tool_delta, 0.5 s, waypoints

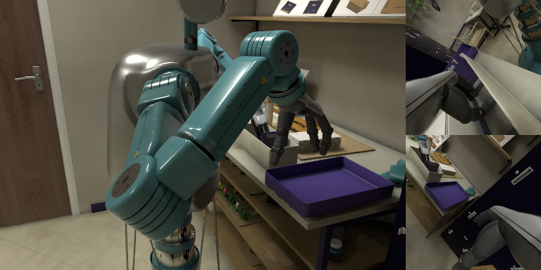R 182 252 584, 0 100 0, 86 1 51, 96, tips 15 -12 123, 21 106 124, 4 106 125. L 244 493 1291, 20 98 7, -28 -1 96, 28, tips 15 -25 125, 21 -68 125, 4 -69 125. Base. Camera 1375, 0 34 94, 100 0 0

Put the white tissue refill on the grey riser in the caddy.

R500500500t500500500i500500500m500500500 L470496447500500500539t500522500i500478500m500479500 B500501500
